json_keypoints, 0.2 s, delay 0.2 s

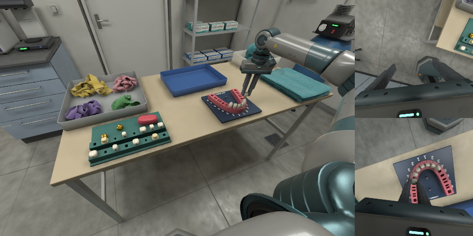R 520 -651 92, 0 0 -100, 54 84 0, 19. L 440 421 264, 0 0 -100, 33 -94 0, 128. Base. Head -28 44. Camera 127 -39 517, 64 -33 -69, -46 -89 0
{"right": {"points": [520.1, -650.8, 211.5, 509.8, -667.5, 91.6, 530.6, -634.8, 91.5]}, "left": {"points": [441.1, 420.6, 384.4, 465.1, 351.0, 264.1, 415.9, 490.6, 264.6]}, "base": [0.0, 0.0, 0.000], "head": [-0.481, 0.764]}

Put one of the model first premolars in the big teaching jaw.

{"right": {"points": [520.4, -650.6, 208.9, 515.0, -659.5, 88.9, 525.9, -642.3, 88.9]}, "left": {"points": [440.9, 420.6, 384.5, 465.0, 350.8, 264.4, 415.8, 490.4, 264.6]}, "head": [-0.480, 0.763]}
